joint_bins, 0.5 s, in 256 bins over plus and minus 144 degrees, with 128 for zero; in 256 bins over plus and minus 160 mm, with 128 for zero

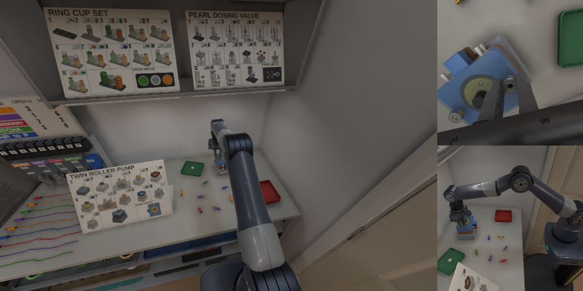R joints 0 67 35 0 78 -167, 704 -2 140, -1 0 -100, 23 97 -1, 19. Torso joints 586. Base. Camera 27 136 774, 77 -16 -62, -20 -98 0

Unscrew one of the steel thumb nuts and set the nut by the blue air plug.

128 124 130 128 130 136 27 128 128 128 128
